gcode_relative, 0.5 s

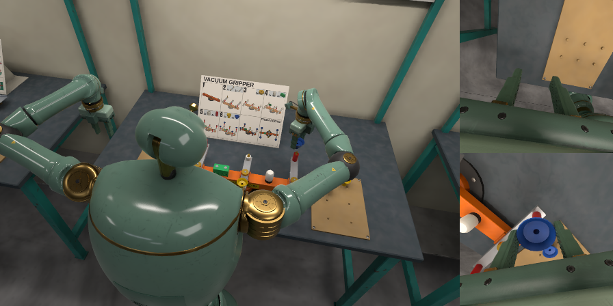R 548 -351 195, 0 0 -100, 87 -50 0, 54. L 391 403 242, 0 0 -100, -1 -100 0, 45. Base. Camera -354 -215 1019, 68 11 -72, 19 -98 3

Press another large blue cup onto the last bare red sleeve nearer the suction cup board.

T1 G91 G1 X1.5 Y5.1 Z-2.8 A0.0 B0.0 C0.0 S43.5
